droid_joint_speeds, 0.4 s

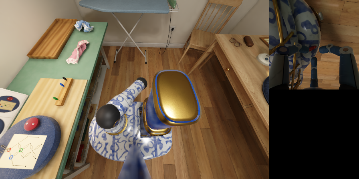R joints 127 108 20 102 -146 36 136, 46 -221 292, 0 0 -100, -47 -88 0, 31, tips 0 -24 133, 20 12 133, -20 12 133. Torso joints 400. Base. Head -92 63. Camera -62 88 1404, -1 -45 -89, -100 3 0

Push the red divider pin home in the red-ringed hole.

[-0.01, 0.02, 0.00, -0.03, 0.00, -0.01, -0.01, 0.78, 0.000, 0.000, 0.000, 0.000, 0.000, 0.000, 0.000, 0.000, 0.000, 0.000, 0.000, 0.000, 0.000, 0.00, 0.00]
